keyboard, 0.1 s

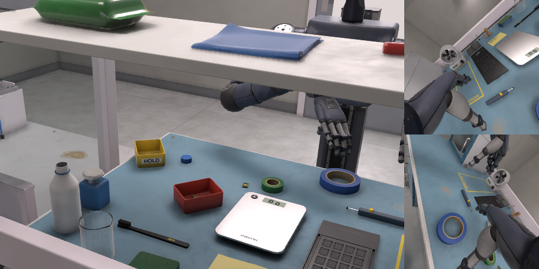R 381 539 1197, 0 100 -3, 23 -3 -97, 96, tips 15 -30 112, 21 124 112, 4 124 114, -13 125 110, -29 119 90. L 502 462 1008, 0 100 0, 46 0 89, 96, tips 15 12 123, 21 -106 124, 4 -106 125, -13 -107 122, -28 -104 102. Camera 656, 1 40 92, 100 -3 0

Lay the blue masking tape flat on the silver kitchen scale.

R> d9 f15 s5 q1
